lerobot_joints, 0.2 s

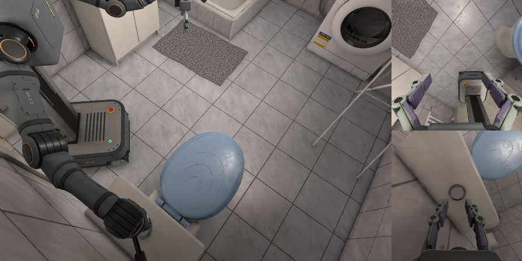R joints 45 65 48 42 -109 -143, 407 -704 873, -2 0 -100, 98 22 -2, 39. L joints 56 0 59 0 -115 0, 641 216 829, 0 0 -100, 0 -100 0, 106. Torso joints 565. Camera 523 -778 1646, 11 44 -89, 99 -13 6
{"right_j1.pos": 45.1, "right_j2.pos": 64.9, "right_j3.pos": 48.1, "right_j4.pos": 41.7, "right_j5.pos": -109.5, "right_j6.pos": -142.8, "right_grip.pos": 37, "left_j1.pos": 56.3, "left_j2.pos": 0.1, "left_j3.pos": 59.2, "left_j4.pos": 0.1, "left_j5.pos": -115.5, "left_j6.pos": 0.0, "left_grip.pos": 100, "t1.pos": 564.9}

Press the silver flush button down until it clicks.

{"right_j1.pos": 51.2, "right_j2.pos": 64.1, "right_j3.pos": 47.3, "right_j4.pos": 36.8, "right_j5.pos": -113.3, "right_j6.pos": -144.5, "right_grip.pos": 68, "left_j1.pos": 56.3, "left_j2.pos": 0.1, "left_j3.pos": 59.2, "left_j4.pos": 0.1, "left_j5.pos": -115.5, "left_j6.pos": 0.0, "left_grip.pos": 100, "t1.pos": 564.9}
